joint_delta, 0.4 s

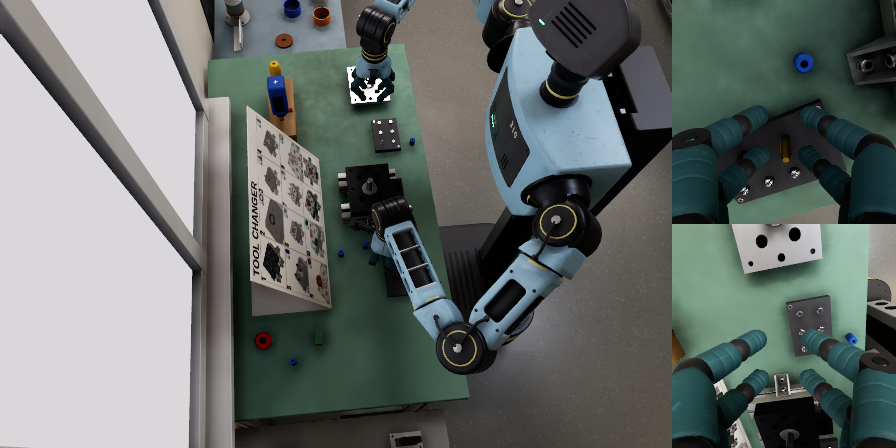R joints 92 82 -98 134 86 -86 -119, 348 -283 1000, 0 0 -100, -99 16 0, 26, tips 19 -21 131, 19 21 131, -19 21 131, -19 -21 131. L joints 53 43 -80 120 -121 90 -39, 353 113 880, 0 0 -100, -40 -91 0, 24, tips 19 20 131, 19 -20 131, -19 -20 131, -19 20 131. Torso joints 756. Base. Camera 482 577 2106, -1 -41 -91, -100 8 -2

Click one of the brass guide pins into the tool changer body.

R500500500500500500500501t500500500i500501500m500500500r500500500 L494499494494489491499501t500500500i500500500m500500500r500500500 B500500500
